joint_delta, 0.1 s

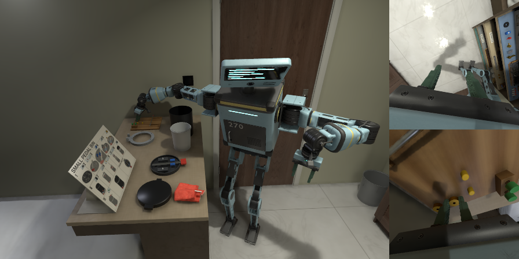R joints 112 114 -108 51 -85 55 13, 63 -924 919, 10 -36 -93, 96 26 0, 22. L joints 112 84 -82 130 97 -92 39, 355 365 1031, 5 -8 -100, -12 -99 7, 60. Torso joints 454. Base. Camera 1295 359 1773, -75 -44 -50, -49 87 -5

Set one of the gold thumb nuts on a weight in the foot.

R496501505502499502501478 L475428510537476571550500 B500500500
